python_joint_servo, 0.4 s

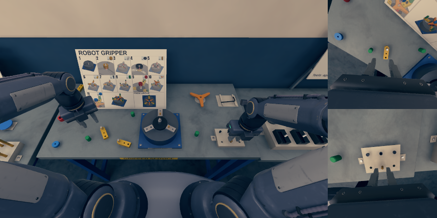R joints -29 8 -48 129 -20 41 -4, 306 -308 56, 0 0 -100, -1 -100 0, 22. L joints -10 4 -21 116 -22 57 32, 351 306 122, 0 0 -100, 51 -86 0, 38. Torso joints 503. Base. Head 0 54. Camera 44 0 646, 58 0 -81, 0 -100 0
right.servo_j([-0.509, 0.145, -0.843, 2.250, -0.347, 0.711, -0.063])
right.gripper.move(0.022)
left.servo_j([-0.180, 0.075, -0.359, 2.033, -0.375, 1.002, 0.550])
left.gripper.move(0.038)
torso.move(0.503)
base.move(0.000, 0.000, 0.000)
head.move(-0.002, 0.950)

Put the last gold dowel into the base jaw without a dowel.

right.servo_j([-0.435, 0.234, -0.821, 2.271, -0.279, 0.603, -0.134])
